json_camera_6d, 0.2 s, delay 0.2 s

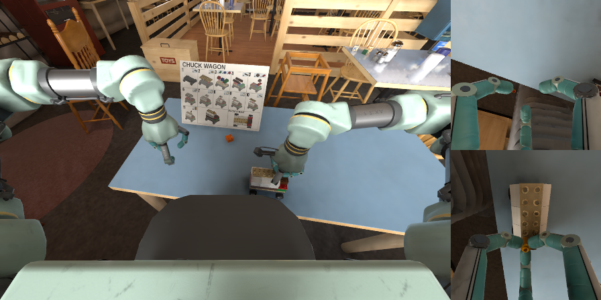R 182 85 508, 0 61 79, 61 -63 48, 10, tips 0 -14 131, 12 6 131, -11 6 131. L -174 8 492, 0 62 79, 72 -55 43, 46, tips 0 31 132, 26 -16 132, -27 -15 133. Base. Head 0 52. Camera 1282, 0 -62 -79
{"right": {"position": [0.182, 0.085, 0.508], "rotation": [-0.792, -0.482, 0.375, 0.611, -0.626, 0.485], "gripper": 0.010, "thumb": [0.000, -0.014, 0.131], "index": [0.012, 0.006, 0.131], "middle": [-0.011, 0.006, 0.131]}, "left": {"position": [-0.174, 0.008, 0.492], "rotation": [-0.696, -0.562, 0.446, 0.718, -0.549, 0.428], "gripper": 0.046, "thumb": [0.000, 0.031, 0.132], "index": [0.026, -0.016, 0.132], "middle": [-0.027, -0.015, 0.133]}, "base": [0.000, 0.000, 0.000], "head": [-0.001, 0.901]}

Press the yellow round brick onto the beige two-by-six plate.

{"right": {"position": [0.182, 0.089, 0.513], "rotation": [-0.792, -0.482, 0.376, 0.611, -0.625, 0.485], "gripper": 0.000, "thumb": [0.000, -0.004, 0.125], "index": [-0.002, -0.002, 0.120], "middle": [0.002, -0.002, 0.121]}, "left": {"position": [-0.174, 0.008, 0.492], "rotation": [-0.696, -0.563, 0.446, 0.718, -0.549, 0.429], "gripper": 0.046, "thumb": [0.000, 0.031, 0.132], "index": [0.026, -0.015, 0.133], "middle": [-0.027, -0.015, 0.133]}, "base": [0.000, 0.000, 0.000], "head": [0.002, 0.900]}
